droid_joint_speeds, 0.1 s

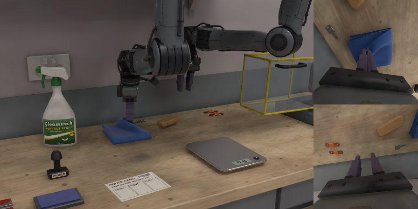R joints 3 -1 -22 91 7 -87 17, 446 -92 131, 10 3 -99, 3 100 4, 31. L joints -5 0 -13 88 11 -80 62, 406 170 66, 7 0 -100, -86 50 -6, 3. Torso joints 742. Base. Camera -785 766 510, 82 -49 -29, -51 -86 0

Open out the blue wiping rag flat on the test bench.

[0.11, -0.11, -0.06, -0.31, 0.03, 0.08, 0.07, 0.67, -0.27, 0.01, 0.28, 0.27, -0.48, 0.26, -0.48, 1.00, 0.000, 0.000, 0.000, 0.00]
